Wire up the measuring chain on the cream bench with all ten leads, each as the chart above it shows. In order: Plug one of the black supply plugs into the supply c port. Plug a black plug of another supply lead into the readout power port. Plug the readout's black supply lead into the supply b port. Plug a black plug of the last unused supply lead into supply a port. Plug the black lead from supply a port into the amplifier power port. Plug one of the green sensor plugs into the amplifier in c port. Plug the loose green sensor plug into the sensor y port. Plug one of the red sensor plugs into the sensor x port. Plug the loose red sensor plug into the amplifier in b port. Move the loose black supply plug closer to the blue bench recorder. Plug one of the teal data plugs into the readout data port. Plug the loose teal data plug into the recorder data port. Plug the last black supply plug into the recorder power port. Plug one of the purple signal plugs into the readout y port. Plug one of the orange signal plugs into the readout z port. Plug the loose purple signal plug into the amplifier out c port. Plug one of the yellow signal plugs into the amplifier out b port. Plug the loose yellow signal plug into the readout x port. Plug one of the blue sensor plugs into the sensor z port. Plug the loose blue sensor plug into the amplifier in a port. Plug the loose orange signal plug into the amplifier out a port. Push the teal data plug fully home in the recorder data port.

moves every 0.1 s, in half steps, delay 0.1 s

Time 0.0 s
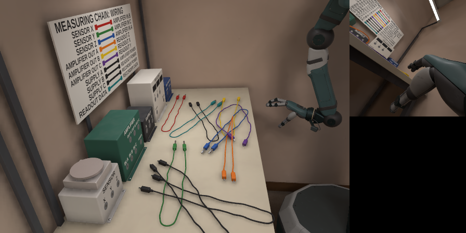C526 R606648535425554538458416535096t515488623i521606624m504606625e639558520

hold
B500500503
B500500510
B500500520
B500500530
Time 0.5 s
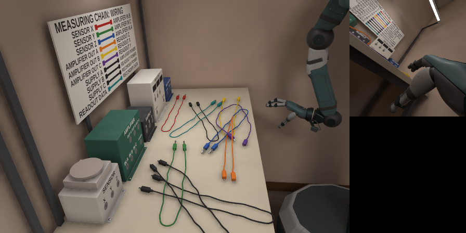C526 R604648532424554535456416533096t515488623i521606624m504606625e638558519

B500500539
B500500547
R500500498 B500500555
B500500562
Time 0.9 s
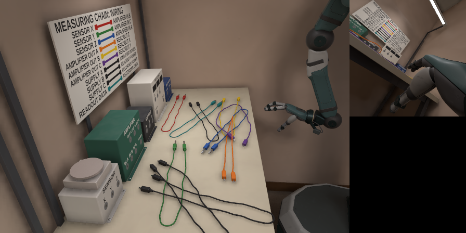C526 R600648521419554524452416527096t515488623i521606624m504606625e635558513

B500500568
R500500500500500500500 B500500572
B500500576
B500500578
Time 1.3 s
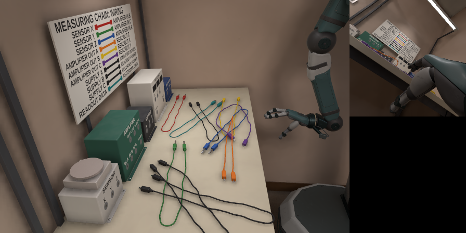C526 R596648505416554509448416517096t515488623i521606624m504606625e633558505

B500500580
B500500580
B500500579
B500500575
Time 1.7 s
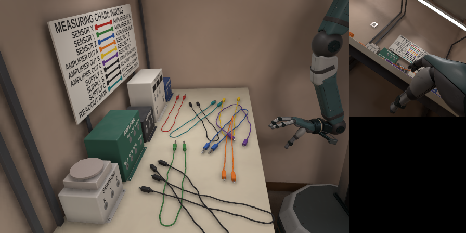C526 R596648481417554486445416503096t515488623i521606624m504606625e632558489

B500500572
B500500568
B500500562
B500500554
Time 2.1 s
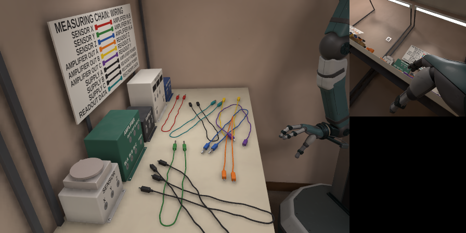C526 R601648463422554469446416491096t515488623i521606624m504606625e633558479

B500500547
B500500538
B500500529
B500500519
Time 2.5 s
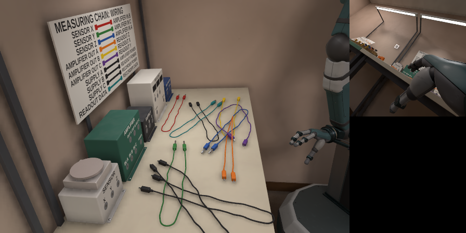C526 R605648454426554459447416485096t515488623i521606624m504606625e636558473

B500500510
R498500501
hold
hold
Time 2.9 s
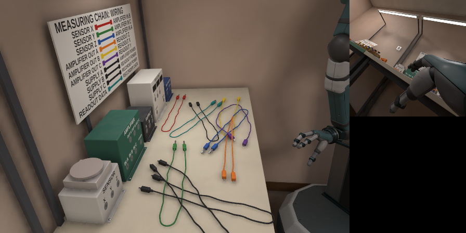C526 R606648452427554458448416484096t515488623i521606624m504606625e636558472

R496498498498500501500
R472486486495500509500
R445474474492500519500
R433468468491500522500
R433464468490500523500
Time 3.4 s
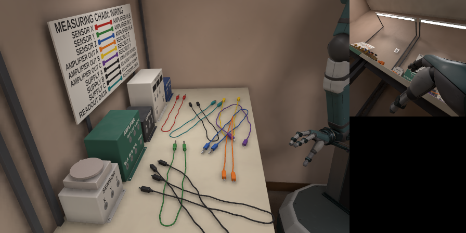C526 R597644448422545456456411488096t515488623i521606624m504606625e636558472

R436458469489500521500
R437454470489500521500
R440452471490500523500
R442450471490500523500
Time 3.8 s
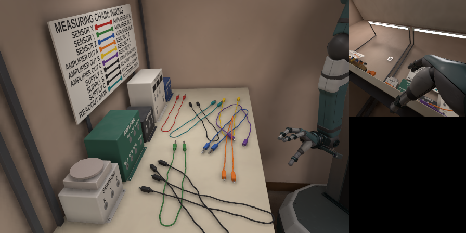C526 R583634441416528453471404495096t515488623i521606624m504606625e636558472

R445446474489500521500
R448442475489500521500
R449440476490500523500
R452436477490500523500
